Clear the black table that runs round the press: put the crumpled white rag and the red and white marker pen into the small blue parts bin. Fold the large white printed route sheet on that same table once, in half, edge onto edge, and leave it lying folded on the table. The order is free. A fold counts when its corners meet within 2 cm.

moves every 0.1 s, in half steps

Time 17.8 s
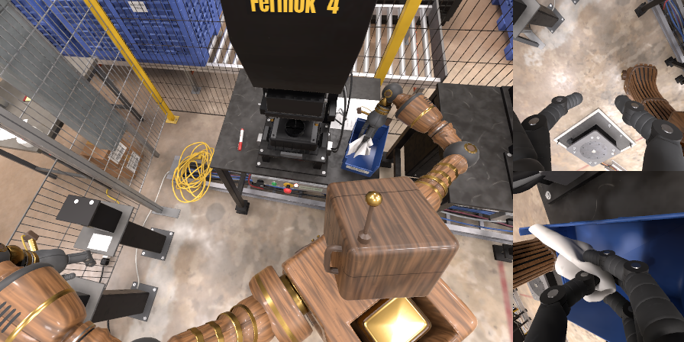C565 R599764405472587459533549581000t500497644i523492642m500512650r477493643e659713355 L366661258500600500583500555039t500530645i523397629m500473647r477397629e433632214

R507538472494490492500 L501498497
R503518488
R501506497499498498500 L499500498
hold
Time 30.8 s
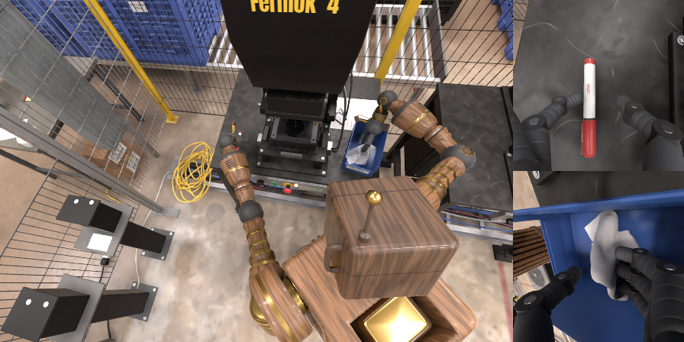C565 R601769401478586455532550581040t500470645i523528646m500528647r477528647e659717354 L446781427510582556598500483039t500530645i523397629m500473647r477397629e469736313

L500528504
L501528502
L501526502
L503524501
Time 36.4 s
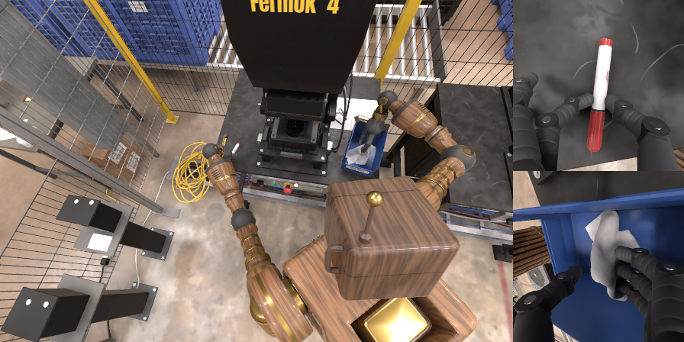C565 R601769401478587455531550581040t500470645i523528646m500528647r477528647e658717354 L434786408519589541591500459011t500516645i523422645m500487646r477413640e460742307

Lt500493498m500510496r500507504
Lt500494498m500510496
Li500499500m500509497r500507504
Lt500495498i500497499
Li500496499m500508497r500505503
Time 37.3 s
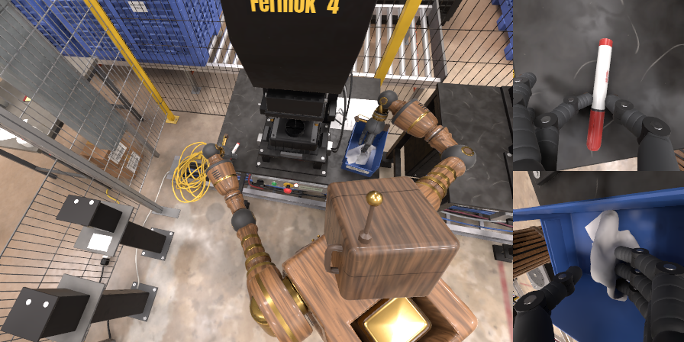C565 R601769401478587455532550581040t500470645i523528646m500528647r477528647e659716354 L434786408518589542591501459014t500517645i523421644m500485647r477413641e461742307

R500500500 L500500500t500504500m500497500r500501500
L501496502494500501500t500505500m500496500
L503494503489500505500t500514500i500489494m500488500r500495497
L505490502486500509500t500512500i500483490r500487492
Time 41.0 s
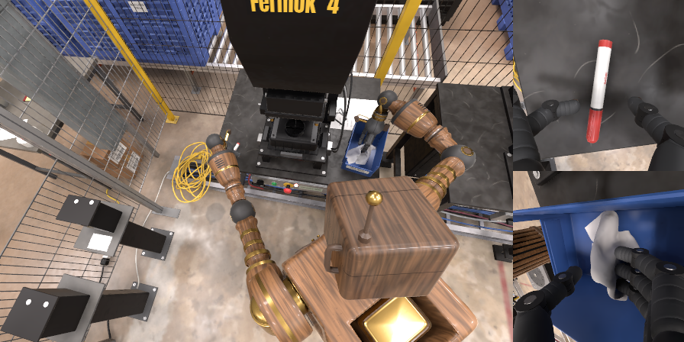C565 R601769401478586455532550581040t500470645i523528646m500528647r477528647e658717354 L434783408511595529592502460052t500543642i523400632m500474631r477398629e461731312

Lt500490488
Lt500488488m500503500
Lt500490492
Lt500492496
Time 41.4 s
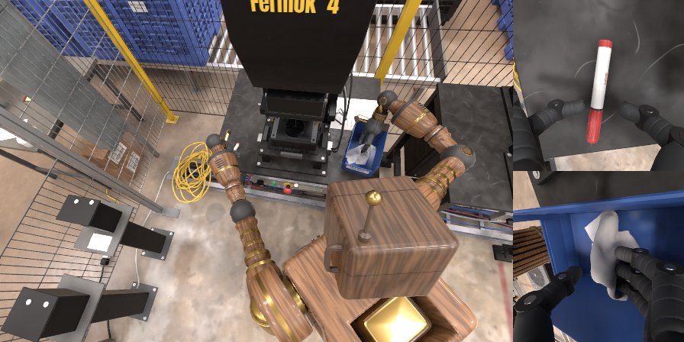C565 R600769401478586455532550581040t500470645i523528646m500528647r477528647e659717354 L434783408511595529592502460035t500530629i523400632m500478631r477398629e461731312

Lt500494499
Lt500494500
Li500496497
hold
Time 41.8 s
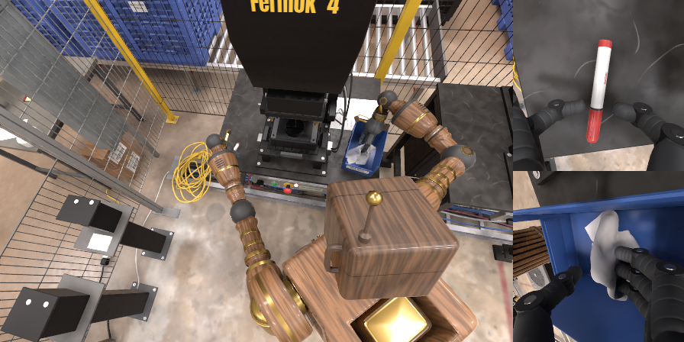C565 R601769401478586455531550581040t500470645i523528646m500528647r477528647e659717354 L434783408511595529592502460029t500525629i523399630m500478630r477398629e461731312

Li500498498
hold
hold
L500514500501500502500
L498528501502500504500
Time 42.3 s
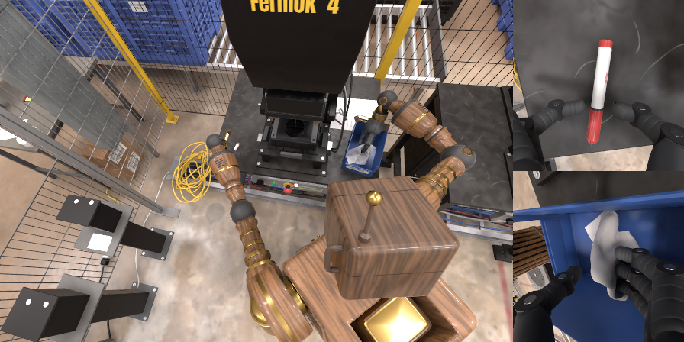C565 R600769401478586455531550581040t500470645i523528646m500528647r477528647e658717354 L434784408510595529592502460028t500524629i523398629m500478630r477398629e461732312

L500530500
R502498499 L500520500
L501518497501500502500
L497516497
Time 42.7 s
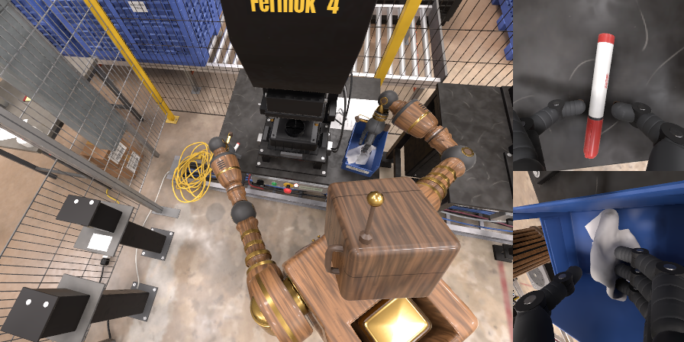C565 R601769401478586455531550581040t500470645i523528646m500528647r477528647e658718354 L435790408509595529591504460028t500524629i523398629m500478630r477398629e462733312

L497510499
L497510499
Lt500500501
R497500499 Lt500500502r500501501
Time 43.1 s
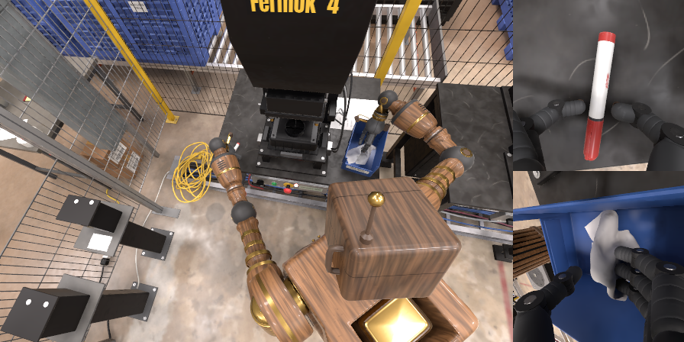C565 R601769401478587455531550581040t500470645i523528646m500528647r477528647e658718354 L435790409509595530591504460028t500523628i523398629m500478630r477397629e462733312

hold
R500500500
Lt500496501m500505500r500500501
L497508499
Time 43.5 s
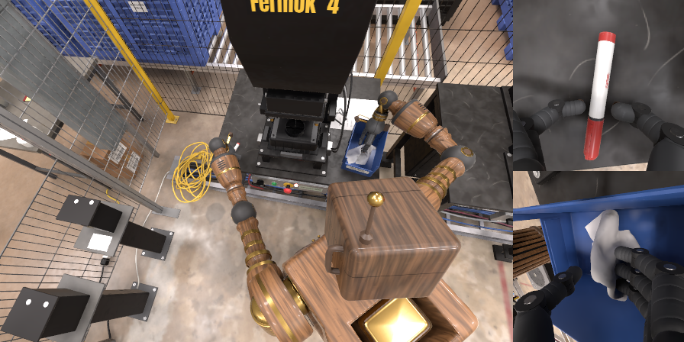C565 R601769401478586455531550581040t500470645i523528646m500528647r477528647e658717354 L435790409509595530591504460027t500523628i523398629m500479631r477397629e462733312

L497506499m500505500
Lt500497501m500505500
Lm500505500
Lt500497501m500505500r500499499
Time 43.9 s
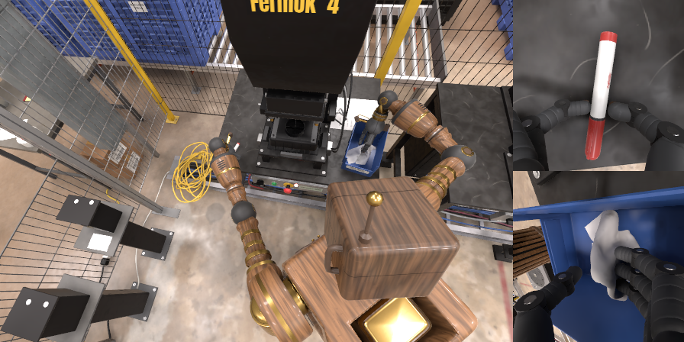C565 R601769401478587455531550581040t500470645i523528646m500528647r477528647e659717354 L434790409509595530591504460017t500519628i523398629m500485631r477398630e462733312

Lt500497501m500505500
Lt500501501m500501500
Lt500500499i500502501m500503498r500501500
L500504500t500499499i500506505m500505497r500504503
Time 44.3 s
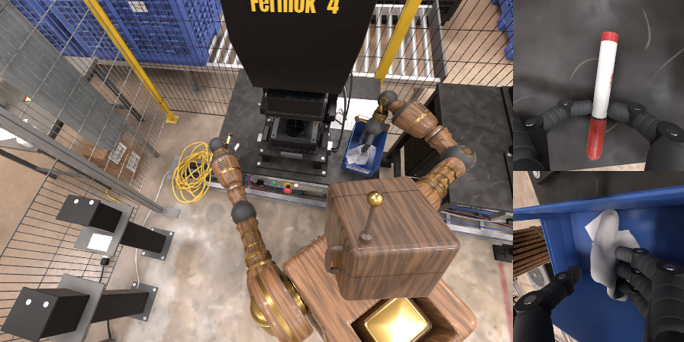C565 R601769401478587455531550581040t500470645i523528646m500528647r477528647e659717354 L434790409509595530591504460014t500519628i523398630m500487631r477398630e462733312

L500496500i500506505r500506505
L500486500t500497499i500506505m500505498r500507506
L502482499t500496499i500506505r500506505
L502482499i500507505r500504503
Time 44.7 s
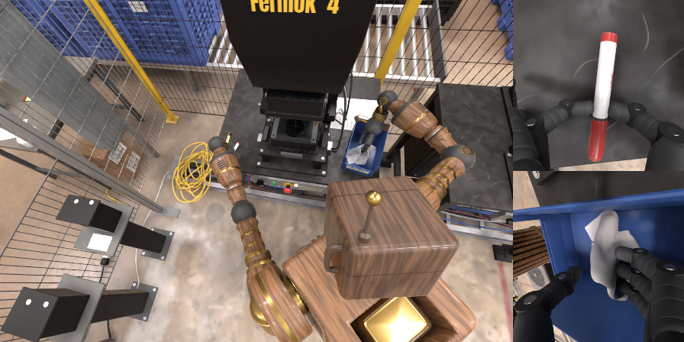C565 R601769401478586455532550581040t500470645i523528646m500528647r477528647e659717354 L434788409509595529591504460013t500519628i523405635m500488630r477406636e462733312

L501488497t500498499i500507504m500502499r500501501
L499494498i500504502m500503499r500499499
Li500502501r500498498
L499498498i500499500r500498498
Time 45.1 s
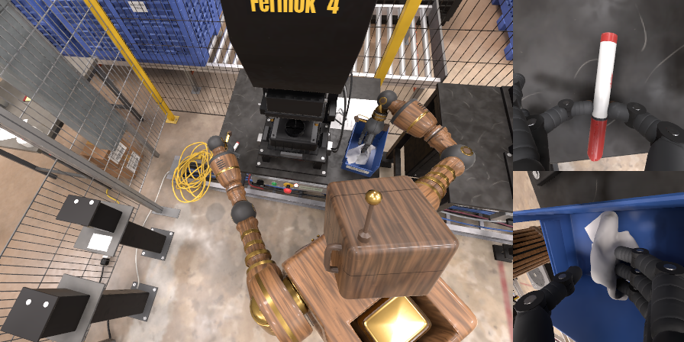C565 R600769401478586455531550581040t500470645i523528646m500528647r477528647e658717354 L434787408509595529592504460013t500518629i523411639m500488631r477408638e462733312

L502498499
hold
R500500500
R500496500 L501496502
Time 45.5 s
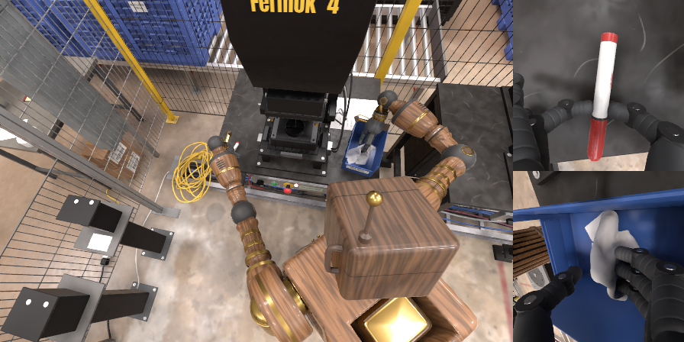C565 R601769401478587455532550581040t500470645i523528646m500528647r477528647e659716354 L434786408509595529591504460013t500518628i523410639m500488631r477410639e462733312

R499482498e500482500 L502482499e500486500
R499466498e500464500 L502464499e502470499
R501454497e502452499 L499452498e500462500
R499454498e500458500 L498454496e499466498
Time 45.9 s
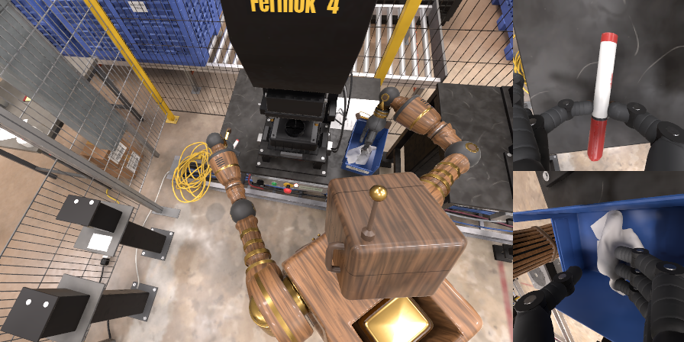C565 R601763401478586455532550581040t500470645i523528646m500528647r477528647e659709354 L434780409509595530591504460013t500518628i523410639m500488631r477410639e462727312

R500458500e500464500 L498460496i500499499r500495496e499468498
R500464500e500466500 L499464498e499466498
R500474500e497474499 L500474500e499464498
Re497490499 L500488500e499476498
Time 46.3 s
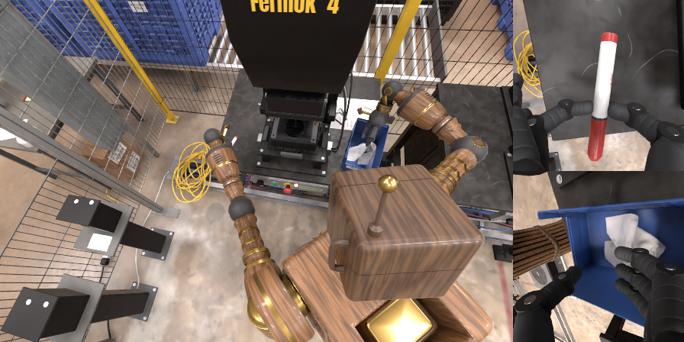C565 R600755401478587455532550581040t500470645i523528646m500528647r477528647e659702354 L434772409509595530591504460013t500518628i523409638m500488631r477409639e462720312

Le498490496
hold
hold
hold
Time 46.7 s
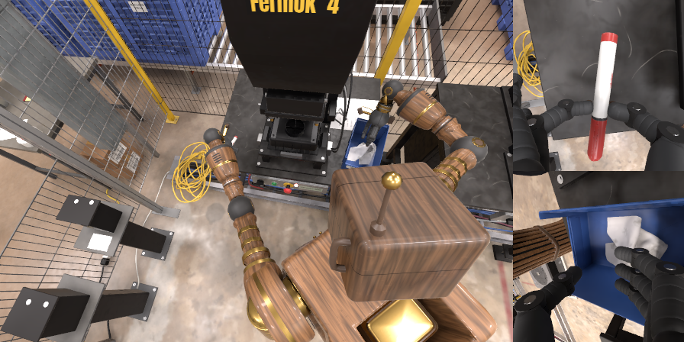C565 R600755401478586455531550581040t500470645i523528646m500528647r477528647e658702354 L434772409509595530591504460013t500518628i523409638m500488631r477409639e462718312

R496492491495496509500t500501500m500499500 L505496496502498495500
R490486478489490518500t500506499i500498500m500497500r500498500 L511492490505496487500
R484480466483484530500t500503500i500497500r500497500 L516492482506494480500
R480476456478480539500t500506499 L520490476505494473500
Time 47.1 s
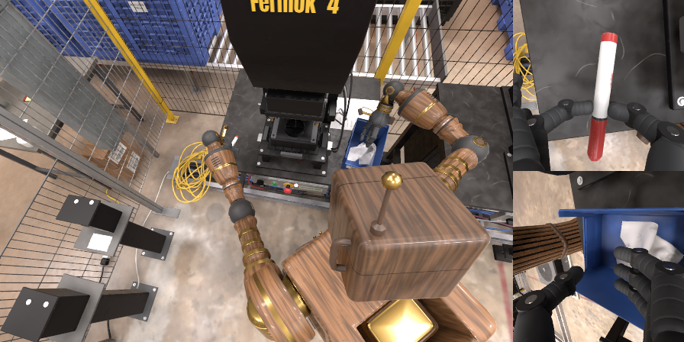C565 R598752397470579447519559578035t500473645i523526646m500526647r477526647e659701354 L436771407516593533593497462013t500518628i523409638m500488631r477409639e462723310

R477474447477476541500t500501500 L522488468507494468500
R477476436476472544500m500499500 L529484462508494465500
R477478421476470544500 L533484456509496463500t500498499i500501500
R472482411475468542500 L534484454509496463500t500497499i500502501m500505498r500496497
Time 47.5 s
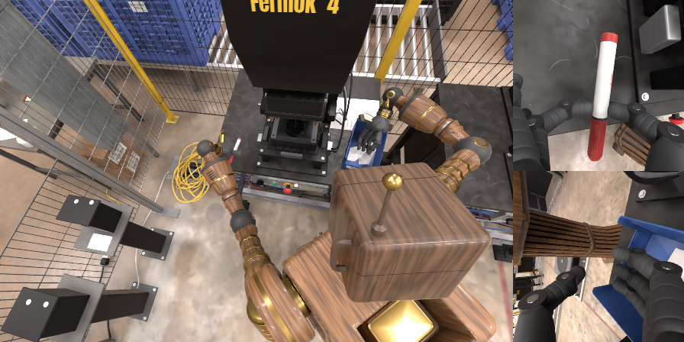C565 R593747382461557428482572567032t500475645i523525646m500525647r477525647e660700352 L443768399537584539591476465013t500518628i523409638m500488631r477409639e461735302

R463486400476470538500t500499500 L532484450509496463500i500503502r500497498
R453488389477472535500 L533482447511496462500t500496499i500504503m500506498r500498498
R445490386480480529500 L538478445511498462500i500505503r500499499
R432494391485492520500 L542478439511500462500i500505503
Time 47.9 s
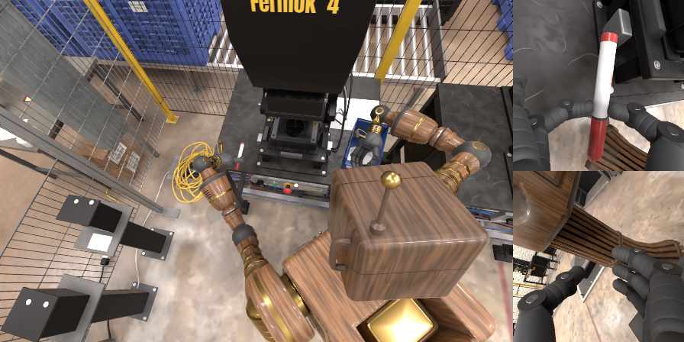C565 R583744359465533412451573547033t500474645i523525646m500525647r477525647e661705350 L451764388557568547582455465012t500518629i523413641m500488631r477408638e461748291

R417498402490506511500 L545476435511500462500i500504502r500504503
R402502417494518507500 L548474432508498461500
R390502434495528504500 L547472430508500461500
R383500446495536504500 L546472428508500461500m500506497r500500499
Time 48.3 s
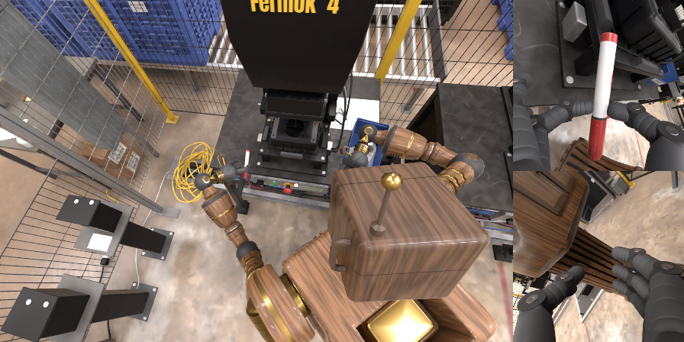C565 R563744340455526415451573548033t500474645i523525646m500525647r477525647e660718343 L462757374572546552568437462012t500518629i523417643m500488631r477411640e464759276

R380496461496542506500 L546470428507500462500
R379492472494544507500 L544470429505502463500
R385486489491544509500 L540472433504502465500r500504502
R392480504490542511500 L536474439504500470500r500507504
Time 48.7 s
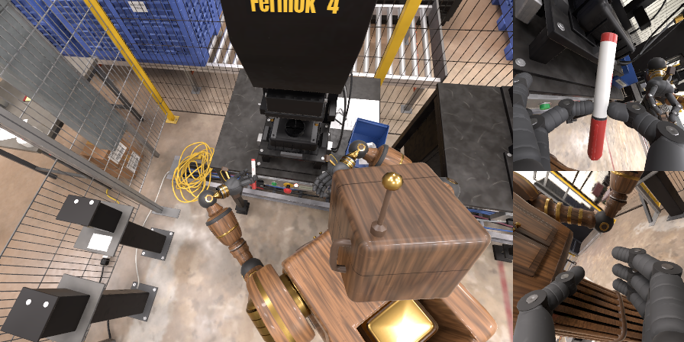C565 R537742334430518430462573557033t500474645i523525646m500525647r477525647e651742331 L471751358581524553549423459012t500518629i523417643m500488631r477411639e468767260

R398480514489538510500 L535474442504502470500
R403482523484536509500 L535474442502502471500
R404482531483536510500 L533474443502502471500
R408486534478534510500 L530476446501502473500
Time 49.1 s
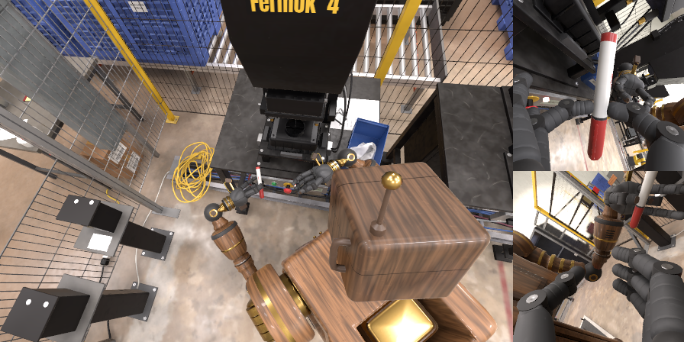C565 R516737339414505450471577557033t500474645i523525646m500525647r477525647e627764316 L479745346584505553532415458012t500518629i523417643m500488631r477417643e473772247

R409488533474532510500 L528478450500504476500
R417490530473530508500 L524480456500504480500m500505497
R430492526477524506500 L520482462501502482500t500498499i500498499m500504498r500498499
R450494516482516504500 L514486474500502487500i500496498r500495497
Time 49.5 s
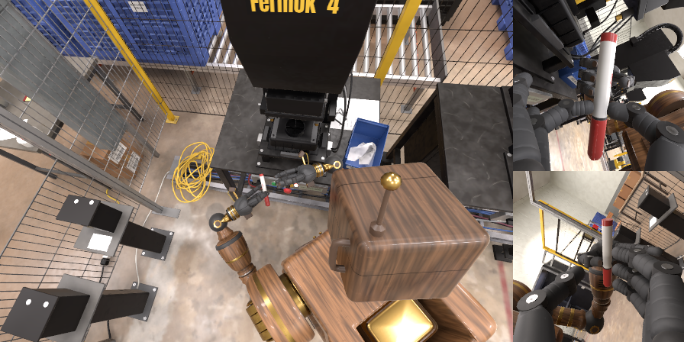C565 R498735345405491469477585547033t500474645i523525646m500525647r477525647e600774300 L484740336585492552517411458012t500518629i523417643m500488631r477417643e477773237

R477496508 L508494488i500494497r500494497
R495498503 L503498497499500498500i500495497r500494497
hold
hold
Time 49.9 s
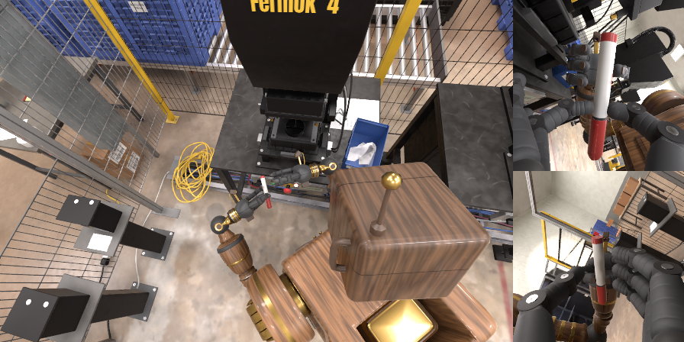C565 R494734346404490472478587544033t500474645i523525646m500525647r477525647e595774298 L485739334585490552515410458013t500518629i523411640m500488631r477410639e478773235

L515502504503502501500i500498499r500499499
L529504506503504501500
L537504509501504502500
L535502510
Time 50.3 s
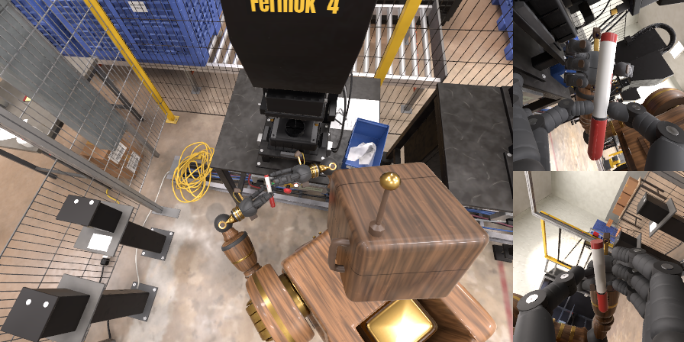C565 R494734346404490472478587544033t500474645i523525646m500525647r477525647e595774298 L490740336586490550514411457013t500518629i523409638m500488631r477410639e484774238

R502498499 L531502505
L523502503
R500500500 L512500503
hold
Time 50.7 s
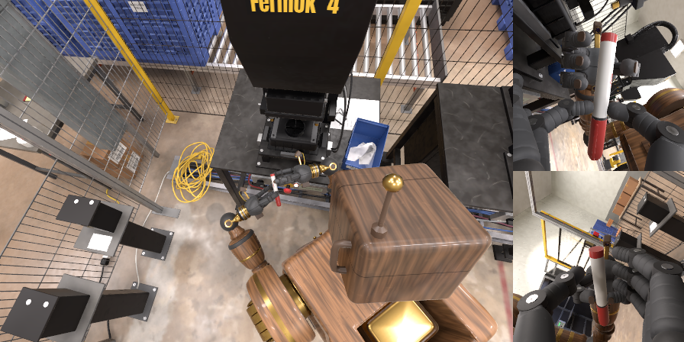C565 R494734346404490472478587544033t500474645i523525646m500525647r477525647e595774298 L495740336586490550514411457013t500518629i523409639m500488631r477410638e491774241

L501500502
L502500499501500502500
hold
Rt500504500i500496500m500496500r500496500
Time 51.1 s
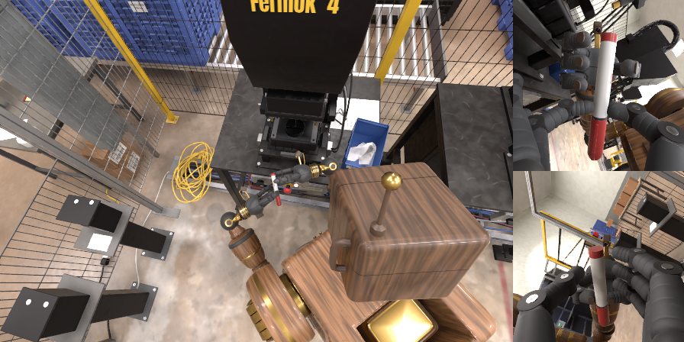C565 R494734346404490472478587544033t500474645i523525646m500525647r477525647e595774298 L496740337586490549515411456013t500518629i523409639m500488631r477410638e491774241

Rt500505500m500495500r500495500 L499498498
Ri500496500m500495500r500495500
Rt500505500i500496500m500495500r500495500
Rt500505500i500496500m500495500r500495500 L500500500
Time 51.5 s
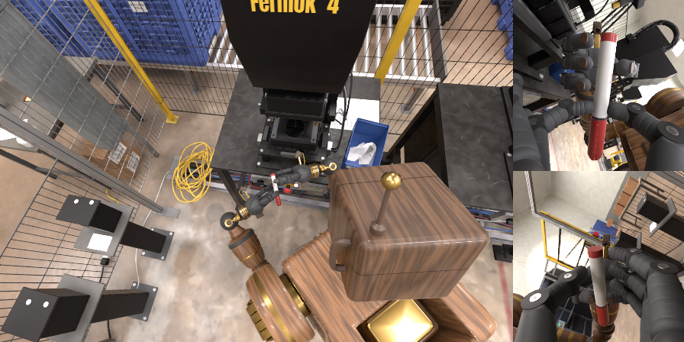C565 R494734346404490472478587544023t500478645i523521646m500520647r477520647e595774298 L496740337586490550515411456013t500518629i523409639m500488631r477410638e491774241

Rt500505500i500496500m500495500r500495500
Rt500505500i500496500m500495500r500495500
Rt500505500i500496500m500495500r500495500
Rt500502500i500496500m500495500r500499500
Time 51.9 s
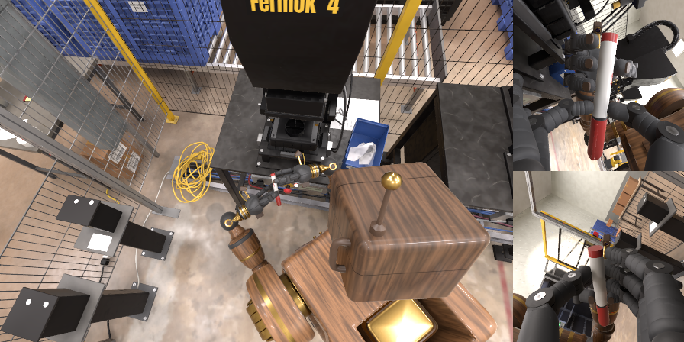C565 R494734346404490472478587544014t500483645i523516646m500515647r477515647e595774298 L496740337586490550515411456013t500518629i523409639m500488631r477410638e491774241

Rt500499500i500496500m500500499
Ri500496500m500500499
Ri500495500
Rt500503499i500500499m500498500r500498500
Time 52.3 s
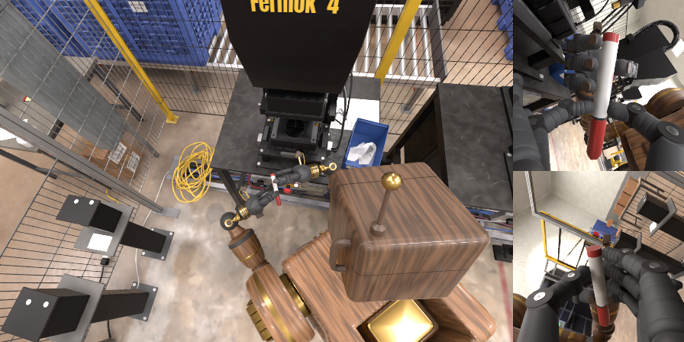C565 R494734346404490472478587544015t500481645i523513647m500515646r477515647e595774298 L496740337586490550515411456013t500518629i523409639m500488631r477410638e491774241

Rt500507498i500499499m500497499r500497499
Rt500509497m500496499r500496499
R502498499i500498499 L501498497
Ri500497499m500496499
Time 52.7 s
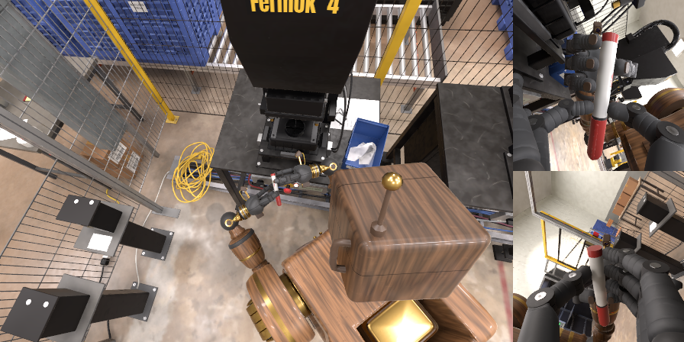C565 R495734346404490473478587544013t500483645i523513646m500514646r477515647e595774298 L496740337586490549515411456013t500518629i523409639m500488631r477410638e491774241

Rt500506498
hold
hold
R499498498
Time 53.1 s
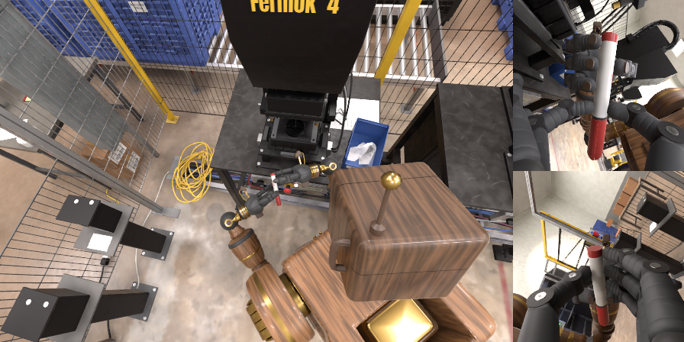C565 R494735347404490472478587544013t500483645i523513646m500514647r477515647e595774298 L496740337586490550515411456013t500518629i523409639m500488631r477410638e491774241

Lt500499499m500502499
R502500499 Lt500500501m500501500
Lt500502500m500498500
Lt500503500m500497500
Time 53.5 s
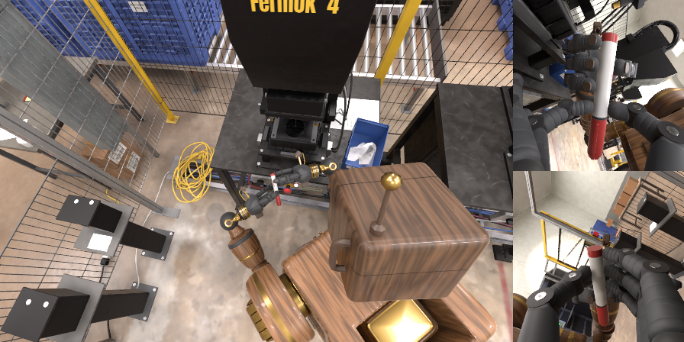C565 R494734346404490472478587544013t500483645i523513646m500514647r477515647e595774298 L495740337586490550515411456014t500519630i523409639m500487632r477410638e491774241

R500498500 Lt500504500m500496500
Lt500508499i500497498m500490499r500497498
Lt500506500i500493495m500490499r500492495
Li500491493r500491493
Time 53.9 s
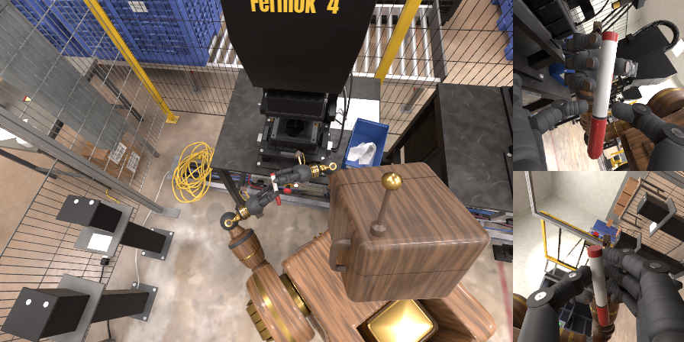C565 R494734346404490472478587544013t500483645i523513646m500514647r477515647e595774298 L496740337586490550515411456028t500525629i523407637m500479631r477407637e491774241

Li500492493m500496500r500492493
Li500494495r500494495
hold
Li500497498
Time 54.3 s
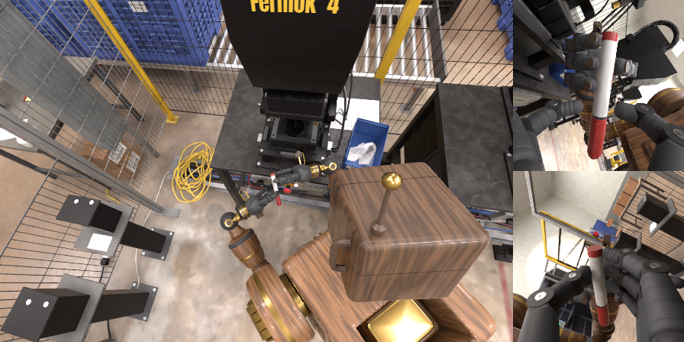C565 R494734346404490472478587544013t500483645i523513646m500514647r477515647e595774298 L496740337586490550515411456034t500527629i523397629m500475631r477397629e491774241

hold
hold
L491500495t500499500
L475502485
R507502497499498498500 L458506475
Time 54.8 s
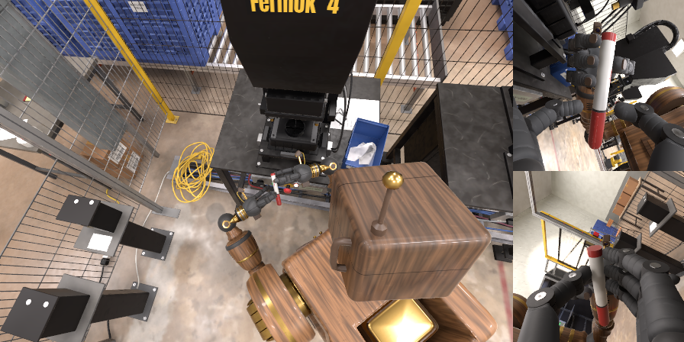C565 R495734346404490472478587544013t500483645i523513646m500514647r477515647e595774298 L492741335586491550515411456033t500526629i523398629m500475631r477398629e487774239

R516508492500494491500 L446506468
R531514490501490482500 L449504471
R544518486501488478500 L461504478
R556522483500484471500 L479504488
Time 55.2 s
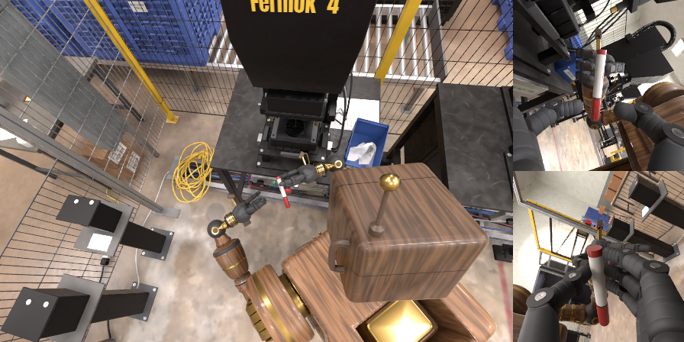C565 R502738344406503465487589543013t500483645i523513646m500514647r477515647e606773304 L482742329586491550515411457033t500526629i523398629m500475631r477398629e473772229

R566526481499482465500 L493500494
R575528481498480461500
R579530481498480457500
R582530482498480453500
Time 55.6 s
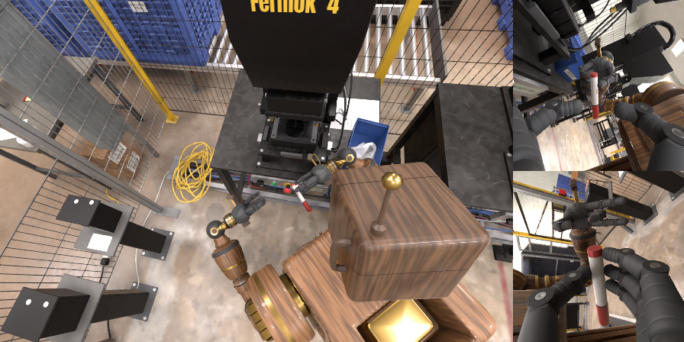C565 R519745339418530452509590542013t500483645i523513646m500514647r477515647e627763319 L482742329586490550515411456033t500526629i523398629m500475631r477398629e472772228

R584528486497482451500
R584524490494486450500
R585520494494490448500
R584516496492494449500
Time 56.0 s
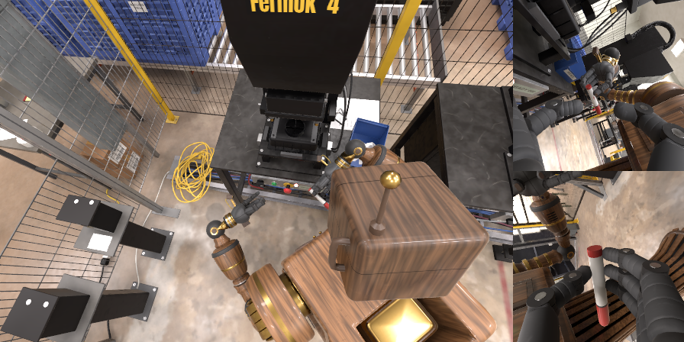C565 R538751338440556443539583540013t500483645i523513646m500514647r477515647e645746334 L481742329586490550515411456033t500526629i523398629m500475631r477398629e472772228

R580512496490498450500
R575508501490502450500
R574506508488506450500
R571504516486510451500
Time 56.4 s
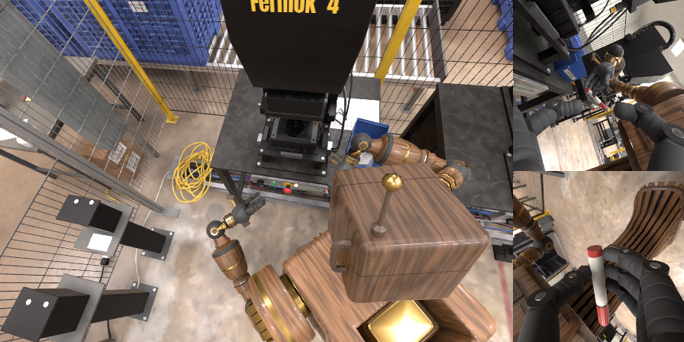C565 R555753338462570439569565532013t500483645i523513646m500514647r477515647e656725344 L482742329586490550515411456033t500526629i523398629m500475631r477398629e472772228

R567502522486512451500
R565498532487514453500
R564494543487518453500
R563490559488522455500
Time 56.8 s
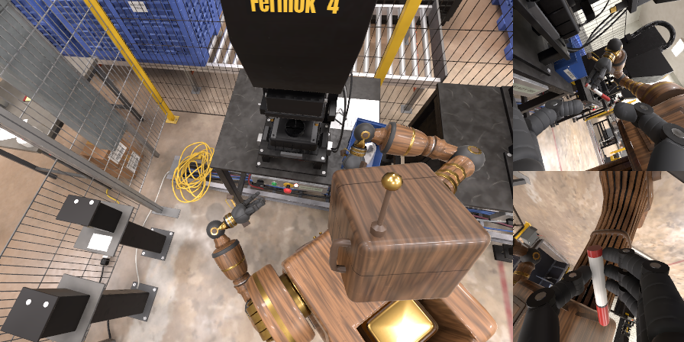C565 R569753347480574436591539516013t500483645i523513646m500514647r477515647e660710349 L482742329586490550515411456033t500526629i523398629m500475631r477398629e472772229

R560486578491526458500 L499500498
R556484593497528460500
R551484602506532464500
R545488607514534469500m500495498r500496498
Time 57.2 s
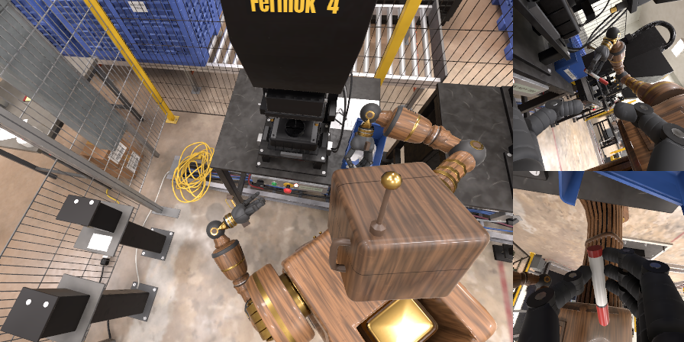C565 R581749368487579440599512493013t500483645i523513646m500514647r477515647e659705352 L481742329586490550515411456033t500526629i523398629m500475631r477398629e472772228

R541490609522534472500
R535496605528532476500 L500500500
R535500599535528475500
R535502590538526473500
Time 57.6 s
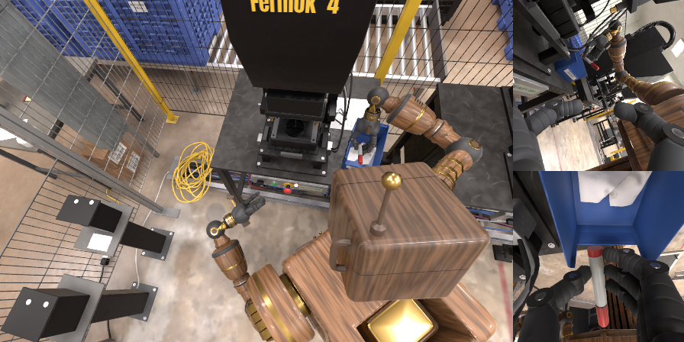C565 R589749391491592462596497471012t500483645i523513646m500513646r477514646e657706355 L482742329586490550515411456033t500526629i523398629m500475631r477398629e472772228

R536502583540524473500
R539502575540522473500
R542500567539522471500
R545512559537520470500
